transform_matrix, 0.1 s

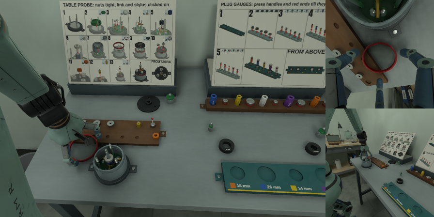R 388 167 920, 17 0 -98, -51 85 -9, 103, tips 0 -60 147, 51 30 146, -52 30 147. Base. Camera 27 -127 1467, 69 6 -72, 6 -100 -2
matrix: -0.841 -0.512 0.173 0.388 -0.520 0.854 0.002 0.167 -0.148 -0.088 -0.985 0.920; gripper: 0.103; thumb: 0.000 -0.060 0.147; index: 0.051 0.030 0.146; middle: -0.052 0.030 0.147
base: 0.000 0.000 0.000

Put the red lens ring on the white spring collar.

matrix: -0.839 -0.512 0.184 0.389 -0.520 0.854 0.002 0.166 -0.158 -0.094 -0.983 0.907; gripper: 0.104; index: 0.052 0.030 0.146; middle: -0.051 0.029 0.146
